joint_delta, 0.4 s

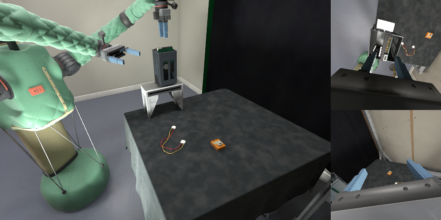R joints 126 14 -105 122 -139 99 -62, 692 120 1158, 98 -9 -15, -10 -99 -8, 110. L joints 135 52 -112 91 116 -103 82, 753 381 1219, 2 1 -100, 70 -71 0, 51. Torso joints 506. Camera 1125 -499 1325, -34 78 -53, 93 37 -5

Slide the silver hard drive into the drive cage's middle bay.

R500499500499500500500500 L504495505488503489496500
